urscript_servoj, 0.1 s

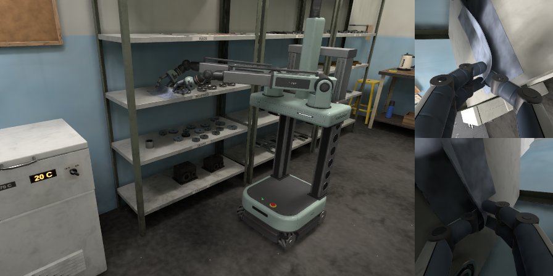R joints 54 93 206 42 -51 -52, 613 -735 1023, 81 -23 -54, 52 -15 84, 0, tips 0 -6 146, 12 5 148, -12 5 147. L joints -52 92 266 -5 -30 6, 611 -536 1024, 58 -67 -47, -31 36 -88, 0, tips 0 8 146, 12 -4 148, -12 -5 148. Torso joints 610. Camera 1621 976 1442, -60 -70 -38, -77 64 2
servoj([0.9438, 1.6301, 0.206, 0.7252, -0.8897, -0.9106]) # right
rq_move(255) # right
set_thumb([0.000, -0.006, 0.146]) # right
set_index([0.012, 0.005, 0.148]) # right
set_middle([-0.012, 0.005, 0.147]) # right
servoj([-0.9108, 1.5995, 0.266, -0.0937, -0.5203, 0.1055]) # left
rq_move(255) # left
set_thumb([0.000, 0.008, 0.146]) # left
set_index([0.012, -0.004, 0.148]) # left
set_middle([-0.012, -0.005, 0.148]) # left
set_torso([0.610])

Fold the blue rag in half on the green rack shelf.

servoj([0.9456, 1.6259, 0.210, 0.6668, -0.9255, -0.8795]) # right
set_thumb([0.000, 0.009, 0.139]) # right
set_index([0.012, -0.008, 0.142]) # right
set_middle([-0.012, -0.007, 0.142]) # right
servoj([-0.9187, 1.5951, 0.270, -0.0964, -0.5743, 0.1105]) # left
set_thumb([0.000, -0.008, 0.139]) # left
set_index([0.012, 0.008, 0.142]) # left
set_middle([-0.012, 0.008, 0.142]) # left
